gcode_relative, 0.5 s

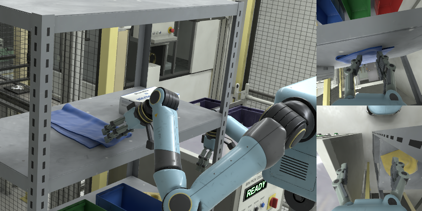R 515 -241 1100, 0 0 -100, 0 100 0, 104. L 499 381 1401, 74 9 -67, 7 98 21, 40. Camera -530 1491 2004, 58 -75 -31, -77 -64 10

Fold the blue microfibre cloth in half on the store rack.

T2 G91 G1 X0.3 Y-1.6 Z-10.5 A0.2 B-0.1 C0.0 S34.9
